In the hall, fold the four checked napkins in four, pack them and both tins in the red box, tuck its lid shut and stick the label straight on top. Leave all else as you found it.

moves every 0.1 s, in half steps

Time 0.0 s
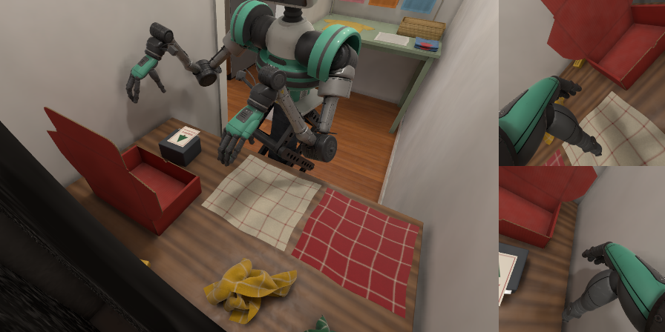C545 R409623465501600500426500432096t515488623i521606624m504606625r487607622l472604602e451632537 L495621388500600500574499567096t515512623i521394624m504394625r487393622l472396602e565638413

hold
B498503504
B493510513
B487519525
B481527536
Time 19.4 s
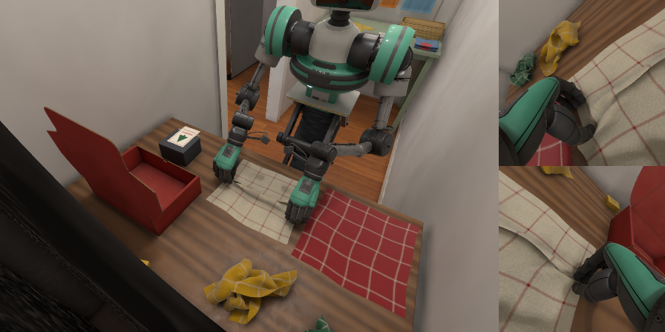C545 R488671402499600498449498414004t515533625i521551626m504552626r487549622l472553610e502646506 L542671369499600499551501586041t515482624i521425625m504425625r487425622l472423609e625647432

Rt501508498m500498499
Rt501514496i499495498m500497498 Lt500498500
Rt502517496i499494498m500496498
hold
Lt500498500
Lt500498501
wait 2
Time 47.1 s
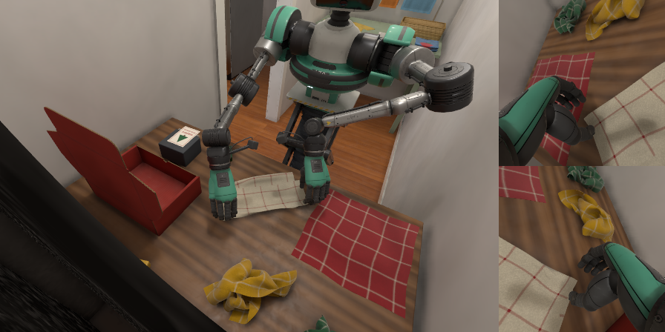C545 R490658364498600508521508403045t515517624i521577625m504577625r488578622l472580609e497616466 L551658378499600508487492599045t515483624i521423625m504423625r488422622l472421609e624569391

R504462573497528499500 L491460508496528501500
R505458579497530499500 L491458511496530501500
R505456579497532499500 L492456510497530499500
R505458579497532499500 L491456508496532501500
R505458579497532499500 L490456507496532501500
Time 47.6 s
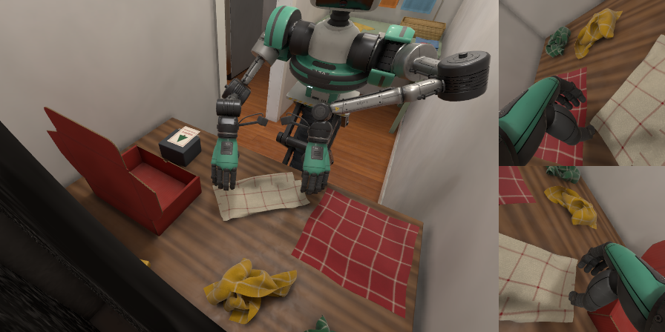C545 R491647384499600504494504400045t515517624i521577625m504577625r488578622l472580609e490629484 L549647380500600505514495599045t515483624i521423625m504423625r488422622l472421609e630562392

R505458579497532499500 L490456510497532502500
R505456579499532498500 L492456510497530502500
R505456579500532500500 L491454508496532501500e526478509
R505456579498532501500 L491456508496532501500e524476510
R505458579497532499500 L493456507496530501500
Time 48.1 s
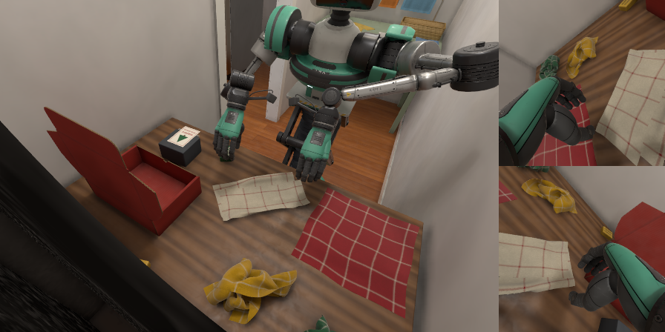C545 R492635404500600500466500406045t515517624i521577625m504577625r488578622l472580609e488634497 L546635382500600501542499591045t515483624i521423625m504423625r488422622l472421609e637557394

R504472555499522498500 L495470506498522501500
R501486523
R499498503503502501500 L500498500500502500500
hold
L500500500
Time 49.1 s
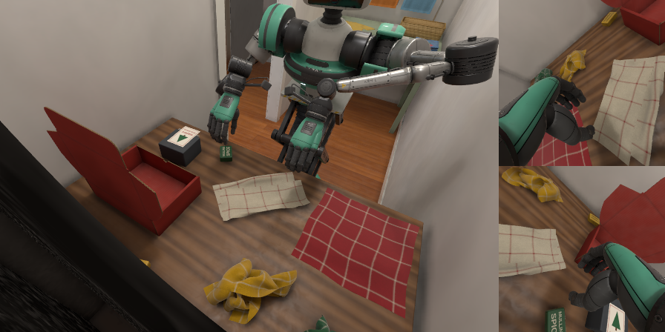C545 R485632418500600500456500410045t515517624i521577625m504577625r488578622l472580609e479635506 L537632389500600500551500586045t515483624i521423625m504423625r488422622l472421609e631556401

B496468499
B498481499
hold
hold
hold
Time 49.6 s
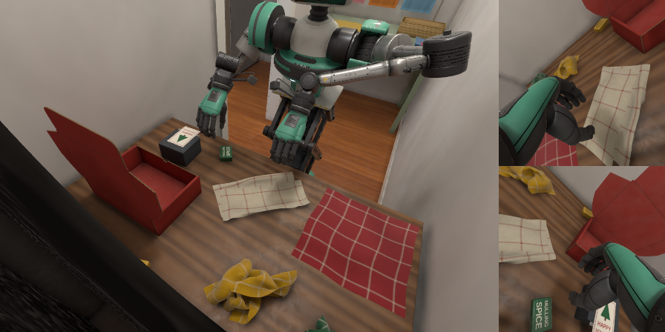C545 R477632423500600500456500410045t515517624i521577625m504577625r488578622l472580609e472635511 L530632395500600500551500586045t515483624i521423625m504423625r488422622l472421609e624556407

hold
hold
hold
hold
hold
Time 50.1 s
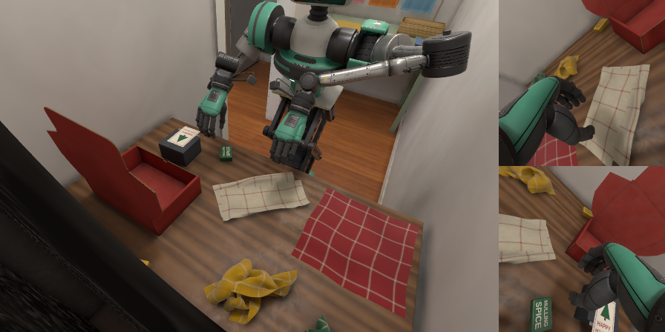C545 R477632424500600500456500410045t515517624i521577625m504577625r488578622l472580609e472635511 L529632395500600500551500586045t515483624i521423625m504423625r488422622l472421609e623556407

Le504518495
Le515550487
Re498500501 Le516570484
Le515578487
Le513576491
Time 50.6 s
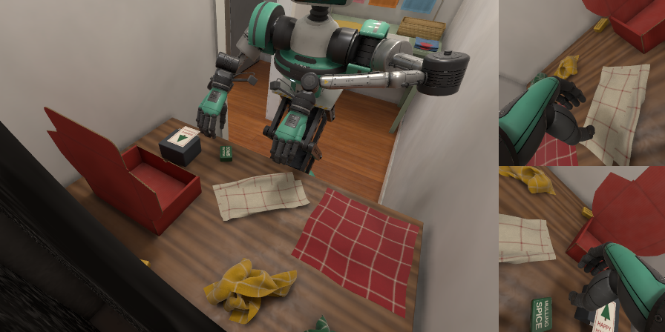C545 R477632424500600500456500410045t515517624i521577625m504577625r488578622l472580609e472635512 L529632395500600500551500586045t515483624i521423625m504423625r488422622l472421609e626569404

L502500499e511574495
Le506574498
L500500500e501574502
Le496574505
Le496574508
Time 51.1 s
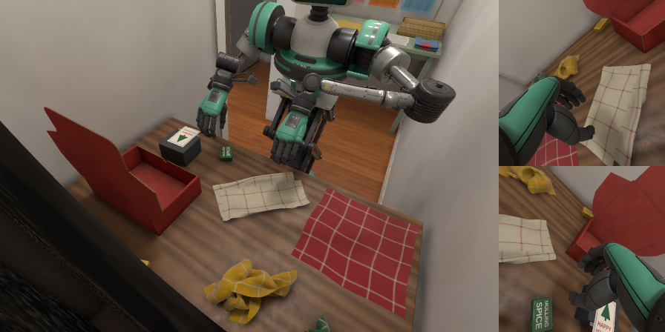C545 R477632423500600500456500410045t515517624i521577625m504577625r488578622l472580609e472635511 L529632395500600500551500586045t515483624i521423625m504423625r488422622l472421609e628588404

Le493574512
L500500500e489576515
L502500499e485576520
Le481578525
Le474578530
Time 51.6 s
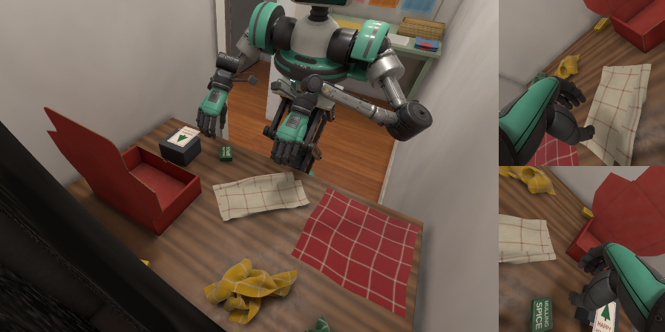C545 R477632423500600500456500410045t515517624i521577625m504577625r488578622l472580609e472635511 L529632395500600500552500586045t515483624i521423625m504423625r488422622l472421609e624608408

Le469578536
Le465576541
Le460572544
L500502500499498498500e455570551
Le449566557
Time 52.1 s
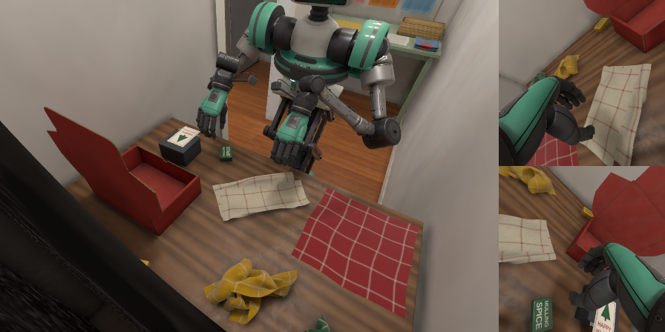C545 R477632423500600500456500410045t515517624i521577625m504577625r488578622l472580609e472635511 L529632395500600501551500586045t515483624i521423625m504423625r488422622l472421609e615628419

Le447560561
Le445554565
L501500502e445546565
Le463526542
hold
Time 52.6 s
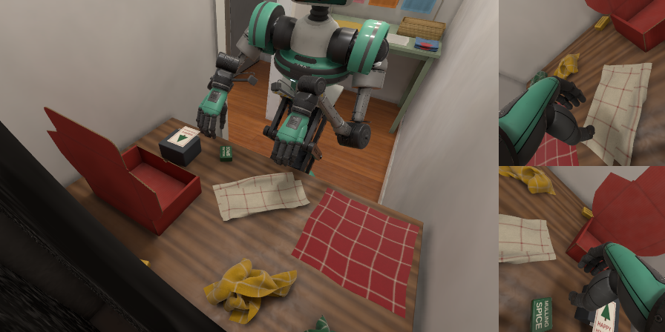C545 R477632424500600500456500410045t515517624i521577625m504577625r488578622l472580609e472635511 L530632395500600501551500586045t515483624i521423625m504423625r488422622l472421609e602641435

hold
hold
R506520477500496500500t500505500i500496500m500495500r500495500l500495500 L512520504500510500500t500496500i500505500m500504500r500505500l500506500
R512542453500490500500t500510500i500490500m500490500r500490500l500489500 L525540507500520500500t500490500i500510500m500510500r500510500l500511500
R518552442500488500500t500512500i500488500m500488500r500488500l500487500 L532552507500524500500t500488500i500512500m500512500r500512500l500513500
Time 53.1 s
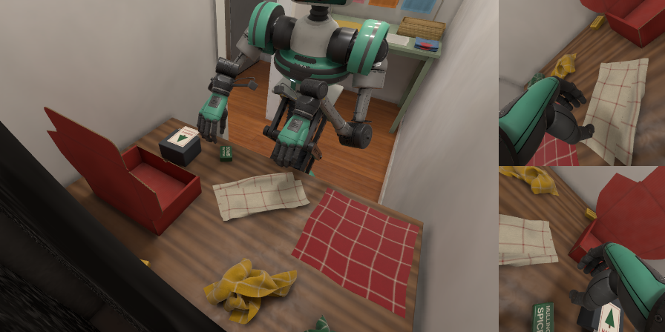C545 R478636419500600500459500409036t515522624i521573625m504572625r488572622l472574609e473635510 L532636396500600500557500582036t515479624i521428626m504428625r488427622l472427609e607643437

R518550442500488500500t500511500i500488500m500488500r500488500l500488500 L533550506500524500500t500489500i500513500m500512500r500512500l500512500
R516550443498488501500t500510500i500490500m500494500r500495500l500495500 L532550507498524501500t500490500i500506500m500505500r500506500l500505500
R515550441498486501500t500503500i500495500m500495500r500494500l501495500 L532550507499524498500t500497500i500505500m500505500r500506500l500504500
R515550441497486499500t500503500i500497500 L530550508499522498500t500496500m500504500
R516550443497488499500t501506498i500496499m500497499l500498500 L531550506500522500500t501494498i500505498m500503499
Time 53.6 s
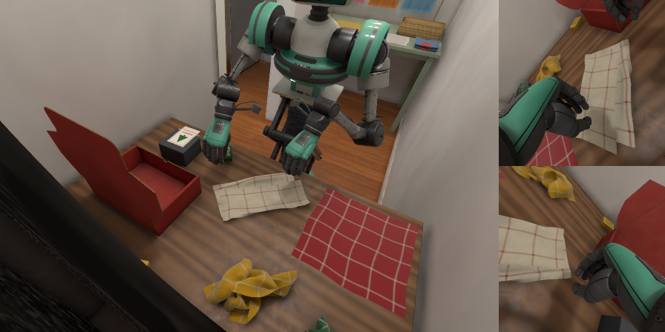C545 R482649403500600500470500405011t515533624i521559625m504559626r488560622l473561609e477635503 L540649398500600499573500568011t515467624i521441626m504440625r488440622l472438609e623646444

R516552443500488500500t500501500i500499500m500499500 L532552507500524500500t500499500i500501500m500501500
R516552443500488500500t499500500 L532550507500524500500t500500501
R518550442497488499500t499498501 L532550507500524500500t500502501
R516548445497488499500e510488469 L529548507500522500500
R510536464e498486482 L519538504500514500500
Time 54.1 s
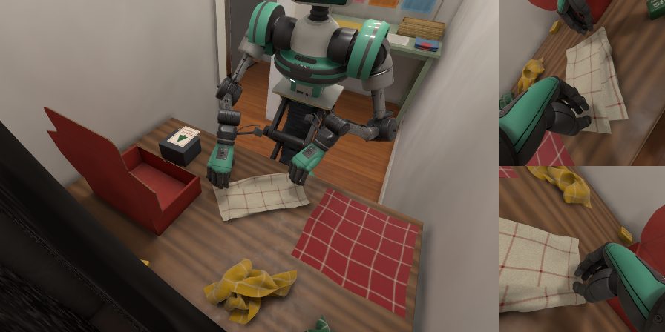C545 R487663388500600501480501402009t515535624i521558625m504558626r488559622l472561609e482633494 L548663400500600499586500551008t515465625i521442626m504441625r488441622l472439609e637644451

R501524487e491492497 L506524501
R497516499 L500516500
R498516501 L499516503
R501516502 L500516500
R503516501 L502516499
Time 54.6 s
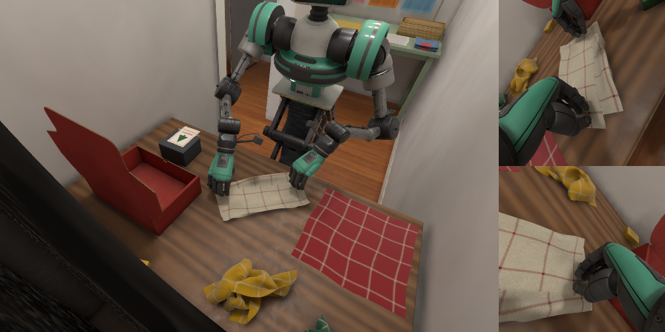C545 R487668387500600500481500402009t515535625i521558625m504558626r488559622l472561609e481633494 L549668400500600499587500549009t515465625i521442626m504441625r488441622l472439609e639644453

R502516499 L500516500
R500516500 L500516500
R500510500
hold
hold
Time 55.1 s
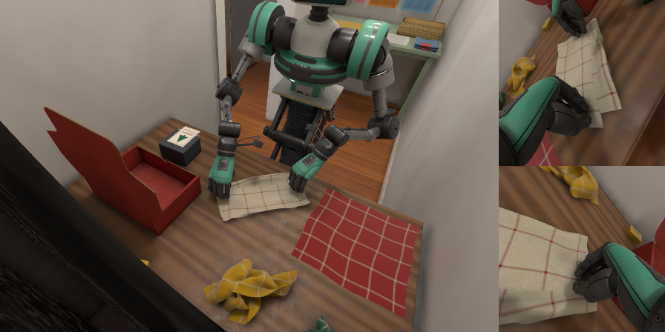C545 R487671387500600500481500402009t515535625i521558625m504558625r488559622l472561609e482633495 L549671400500600499587500549009t515465625i521442626m504441625r488441622l472439609e640645454

hold
Rt501501500
L498500501i500500499
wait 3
R496500505 L496500505
R493500507m501500499 L492500510i500500501
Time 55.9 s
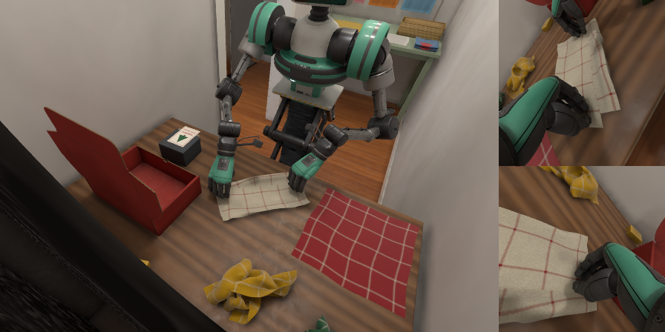C545 R486671387500600500481500402007t515536624i521558625m504558625r488559622l472561609e482633495 L549671400500600499587500549008t515465624i521442625m504441625r488441622l472439609e639645454

R491500508 L492500513
R491500508 L492500513
R491500508m500500501 L492500513
R491500508m499500501 L492500513
Rt499499499 Li500499500
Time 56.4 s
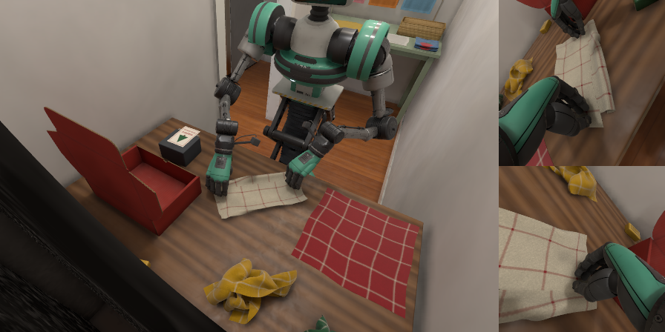C545 R484671389500600500481500402007t516536624i521558625m504558625r488559622l472561609e480634497 L546671404500600499587500549008t515465624i521442626m504441625r488441622l472439609e638645455

hold
Rt499499500
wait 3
R497500499
Li501499500
hold
R498502501m501501500
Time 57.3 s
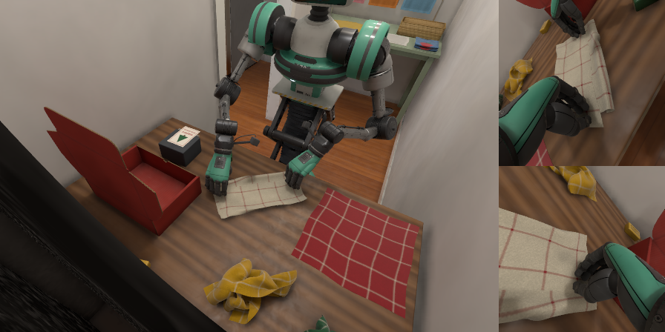C545 R484671389500600500481500402008t515535624i521558625m504558625r488559622l472561609e480634497 L547671404500600499587500549009t515465624i522441625m504441625r488441622l472439609e638645455

hold
hold
R500500490m500501500 L498500489i499500500
R501500480 L494500477
R502500472 L494500470
R501500473t501500500m499500500 L495500472
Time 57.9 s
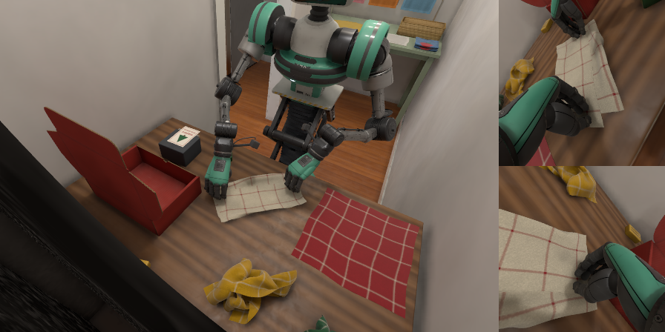C545 R484671385500600500481500402008t515535624i521558625m505559625r488559622l472561609e481632494 L546671399500600499587500549008t515465624i521442625m504441625r488441622l472439609e637645452

R502500474 L496498473
R502500474 L496498473
R502500474 L495500472
R502500474t500500501i500501500 L494500473
R502500474 L495500475
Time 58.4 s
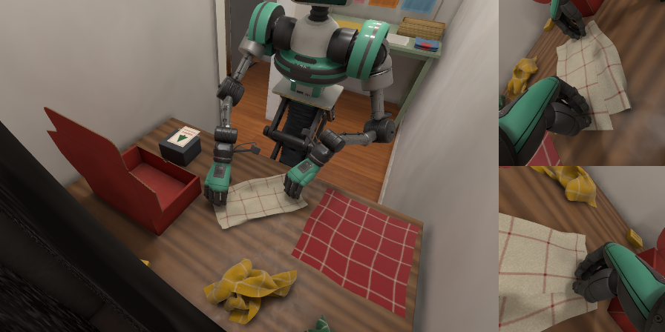C545 R485671378500600500481500402009t515535625i521558625m504559625r488559622l472561609e484629488 L544671392500600500587500549008t515465624i521442625m504441625r488441622l472439609e634645448

R501500477 L496498476
R501502487 L499498484
R501502494 L498500494
Rt501502499
hold
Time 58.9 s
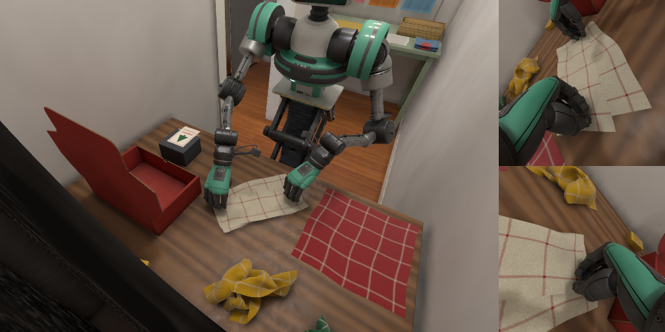C545 R485671376500600500481500402008t515535625i521559625m504559625r488559622l472561609e486627484 L544671389500600499587500549008t515465624i521442625m504441625r488441622l472439609e632644446

hold
R498492501t500497499i500503500m500503500r500504500l500504500 L500490500t500504500i500496500m500496500r500496500l500496500
R498482501t500490499i500508500m500508500r500509500l500508500 L500480500t500508500i500492500m500492500r500491500l500492500
R500474500t500490500 L500474500
R499472503t500494500 L501476502500498500500
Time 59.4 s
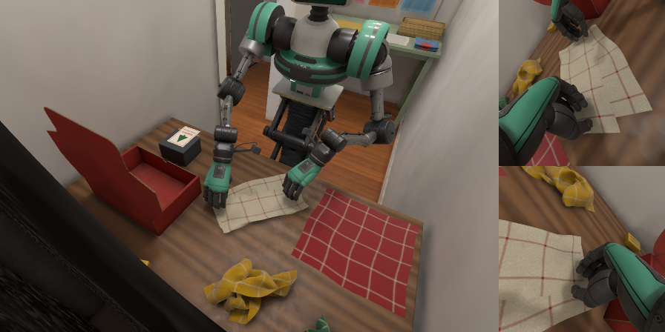C545 R485667376500600500481500402024t515527624i521566625m504566625r488567622l472568609e485627484 L544667389500600499587500549023t515472625i521434625m504434625r488433622l472432609e632644445

R494462516 L506470505500490500500
R488454532 L511462509500482500500e495506511
R487448541t500500501e460498530 L513458515500476500500
R486446543e458494531 L513458515500476500500
R486446543 L513460515500476500500
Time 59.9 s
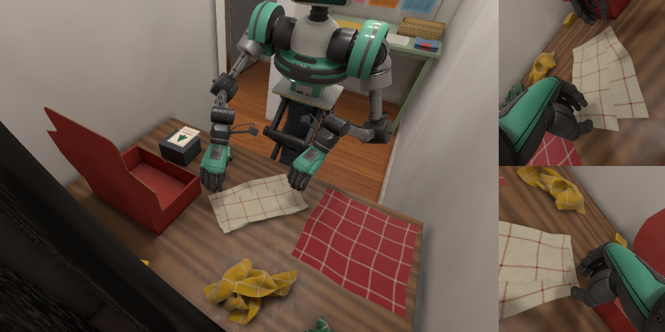C545 R482655385500600499481499402025t515526625i521567625m504566625r488568622l472569609e478627490 L547657392500600499577501564024t515473624i521434625m504433625r488432622l472431609e631645447

R487448541 L513460513500476500500
R487448541 L515460514502476499500
R487450538 L512460514502478499500
R491468526 L507474510500486500500
hold
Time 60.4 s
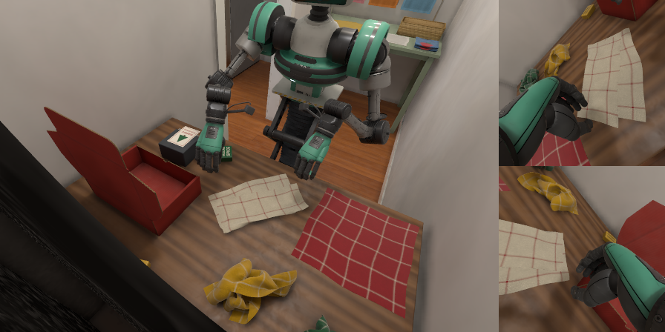C545 R479644394500600500481500402025t515527625i521567625m504567625r488568622l472569609e472626496 L549649395500600499565501576024t515473624i521434625m504433625r488432622l472431609e629646447

hold
hold
hold
hold
L486516512500498500500
L474534525500496500500
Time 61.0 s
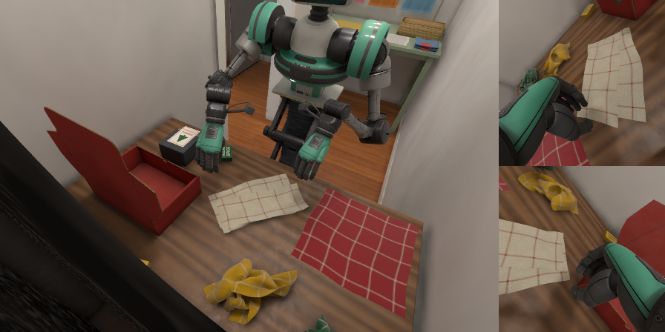C545 R479644393500600500481500402025t515527625i521567625m504567625r488568622l472569609e472626496 L549650396500600499564501576024t515473624i521434625m504433625r488432622l472431609e628646448

L467542533500496500500
L465542531500494500500
L468542531500494500500
L468540531500494500500
L468540531500494500500
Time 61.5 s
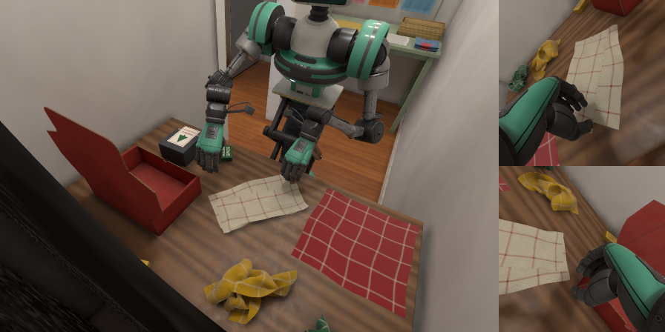C545 R479644393500600500481500402025t515527625i521567625m504567625r488568622l472569609e472626496 L540661404500600499560500580024t515473624i521434625m504433625r488432622l472431609e625649454

L469540529500494500500
L481532518
L493520507
L501516502
L502516499
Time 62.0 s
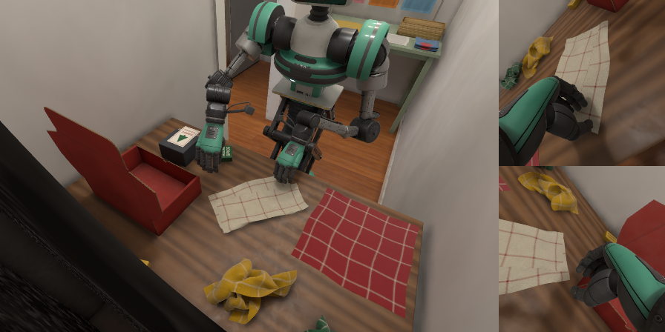C545 R479644393500600500481500402025t515527625i521567625m504567625r488568622l472569609e472626496 L536669408501600500558500581024t515473624i521434625m504433625r488432622l472431609e624650458

L500516500
L500514500
L500508500
hold
hold
Lt500497500i500502500m500503500r500504500l501503500
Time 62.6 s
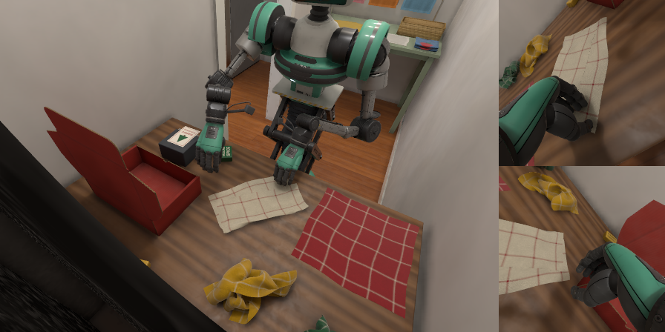C545 R479644393500600500481500402025t515527625i521567625m504567625r488568622l472569609e472626496 L536671408500600499558500581024t515473624i521434625m504433625r488432622l472431609e625650458

Lt500495500i500505500m500505500r500506500l501505500
Lm500505500r500506500l500505500
Lt500494500i500505500m500505500r500506500l500505500
Lt500494500i500505500m500505500r500506500l500505500
Lt500494500i500505500m500505500r500506500l500505500
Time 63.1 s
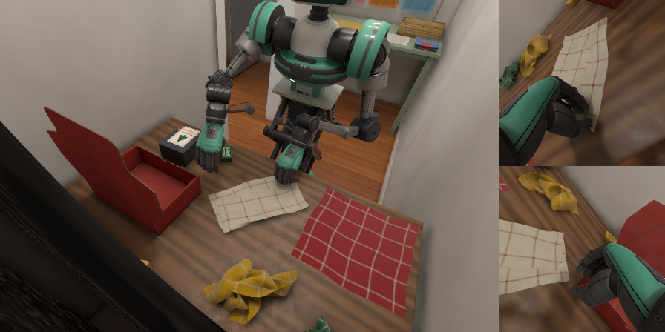C545 R479644394500600500481500402025t515527625i521567625m504567625r488568622l472569609e472626496 L536671408500600500558500581013t515469625i521440625m504441626r487442622l473439609e625650458

Lt500492499i500505500m500505500r500506500l500505500
Lt500492499i500505500m500506500r500506499l500505500
Lt500492499i500506500m500506500r500506499l500505500
Lt500494500i500506500m500506500r500506500l500505500
Lt500493500i500507499m500506500l500505500
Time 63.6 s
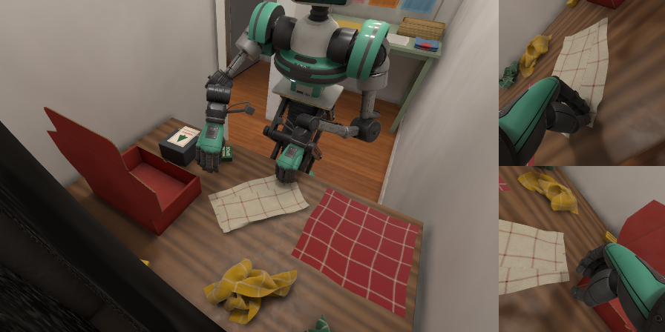C545 R479644393500600500481500402025t515527625i521567625m504567625r488568622l472569609e472626496 L535671408500600499558500581000t515463625i521447626m504449626r487451622l472447609e625650458

Lt500494498i500505498m500503499l500504500
Lt501488496i499508497m500504498
Lt501483494i499509497m500505497
hold
hold
